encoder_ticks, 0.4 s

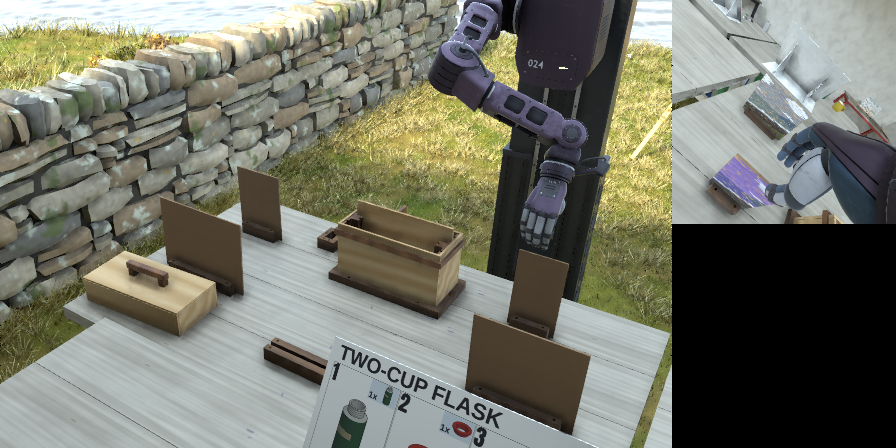R joints 80 -1 -112 93 -139 78 -71, 461 128 224, 0 0 -100, 100 1 0, 30, tips 12 18 104, 18 61 105, 3 61 105, -11 62 103, -24 63 92. Torso joints 815. Base. Camera 1641 364 893, -74 -45 -49, -52 85 1
2957,2032,773,3105,462,2937,1240,30,12,18,104,18,61,105,3,61,105,-11,62,103,-24,63,92,815,0,0,2048

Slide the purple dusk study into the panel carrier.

2953,2027,777,3091,467,2949,1251,30,12,18,104,18,60,105,3,61,105,-11,61,103,-23,63,92,815,0,0,2048
